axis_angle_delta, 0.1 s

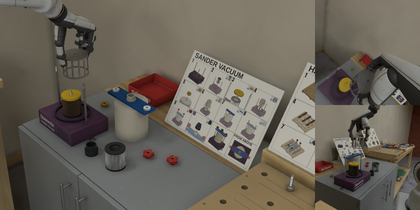R 488 -219 317, 0 0 -100, 100 -2 0, 77, tips 21 14 177, 34 111 178, 9 112 178, -15 60 80, -31 59 73. Base. Camera -686 -1413 1114, 70 50 -51, 59 -81 1

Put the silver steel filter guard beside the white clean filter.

position: -1.5 -5.1 0.4; rotation: -0.03 0.03 -1.00 6.0; gripper: 6.2; thumb: 0.1 1.1 -0.1; index: 0.0 -0.7 -0.1; middle: 0.0 -0.4 -0.1; ring: 0.0 0.0 0.0; little: 0.1 0.0 0.0
base: 0.0 0.0 0.0
